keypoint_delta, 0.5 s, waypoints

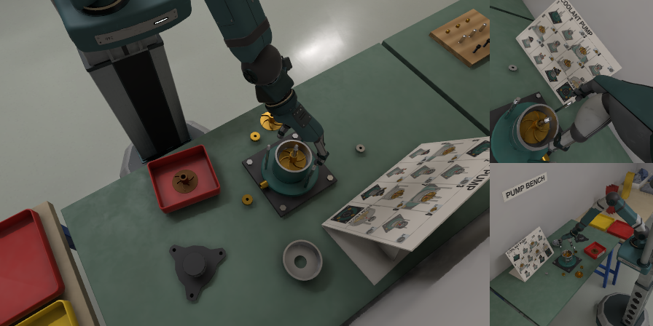R 133 645 371, 0 100 0, 81 0 -59, 93, tips 15 -6 124, 21 102 125, 4 101 125. Base. Camera 837, 0 89 45, 100 0 0

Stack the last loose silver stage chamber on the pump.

R511520358502500512489501482t501489497i500508496m500509497
